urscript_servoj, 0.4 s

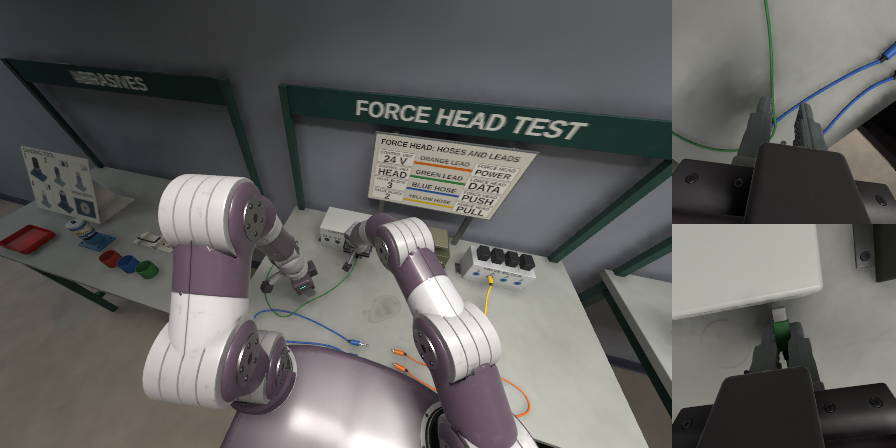R joints -35 55 12 75 -30 24 61, 539 88 906, 36 0 -93, 1 -100 0, 14. L joints 11 -8 42 125 35 18 -95, 310 197 994, 13 -16 -98, -79 -62 0, 26. Torso joints 762. Base. Camera 19 24 1638, 65 19 -73, 29 -96 0
servoj([-0.6067, 0.9584, 0.2117, 1.3033, -0.5289, 0.4159, 1.0589]) # right
rq_move(218) # right
servoj([0.1872, -0.1379, 0.7321, 2.1850, 0.6060, 0.3171, -1.6657]) # left
rq_move(185) # left
set_torso([0.762])
set_base([0.000, 0.000, 0.0000])

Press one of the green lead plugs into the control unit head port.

servoj([-0.5885, 1.0113, 0.1747, 1.2429, -0.4752, 0.4478, 0.9852]) # right
rq_move(255) # right
servoj([0.1860, -0.1332, 0.7304, 2.1821, 0.6041, 0.3176, -1.6626]) # left
set_base([0.000, 0.000, 0.0002])
